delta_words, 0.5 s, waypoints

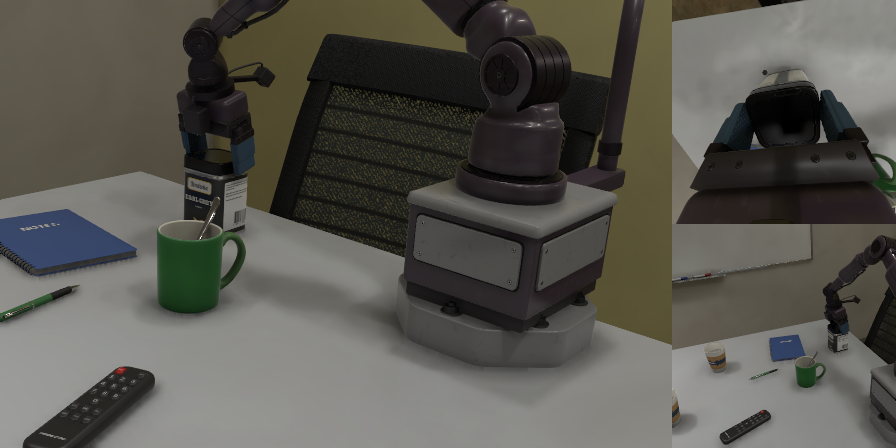R -146 365 1410, 14 97 21, 82 1 -57, 81. Camera 479, 2 31 95, 100 -7 0

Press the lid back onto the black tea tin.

R down 2 tipaway 0 open 13
